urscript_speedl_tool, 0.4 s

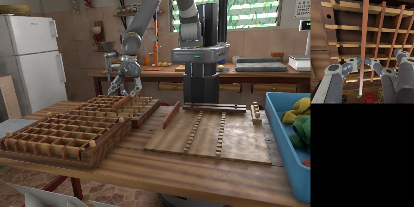R -156 301 1129, -15 99 5, -94 -16 31, 3, tips 0 -13 175, 30 95 176, 0 13 178, -30 95 176. Base. Camera 418, -2 30 95, 100 6 0

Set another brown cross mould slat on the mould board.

speedl(in_tool([0.000, 0.003, 0.005, 0.00, 0.00, 0.01]), a=5)
rq_move(255)
set_thumb([0.000, 0.000, 0.000])
set_index([0.000, 0.000, 0.000])
set_middle([0.000, 0.000, 0.000])
set_ring([0.000, 0.000, 0.000])
set_base([0.000, 0.000, 0.000])
